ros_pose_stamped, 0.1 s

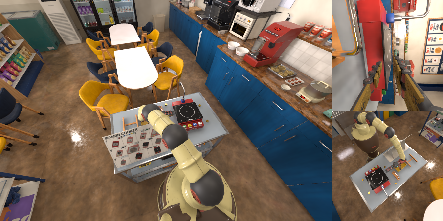R 650 -92 88, -10 -99 -11, -1 -11 99, 30. Base. Head -19 53. Camera 52 170 1014, 57 -20 -80, -33 -95 0
pose: {position: {x: 0.6496, y: -0.0921, z: 0.0877}, orientation: {x: 0.745, y: -0.039, z: -0.034, w: 0.665}}
gripper: {position: 0.0296}
base: {forward: 0.0000, left: 0.0000, turn_left: 0.000}
head: {pan: -0.332, tilt: 0.923}

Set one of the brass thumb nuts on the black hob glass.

pose: {position: {x: 0.6495, y: -0.0908, z: 0.0928}, orientation: {x: 0.746, y: -0.040, z: -0.032, w: 0.664}}
base: {forward: 0.0000, left: -0.0001, turn_left: 0.000}
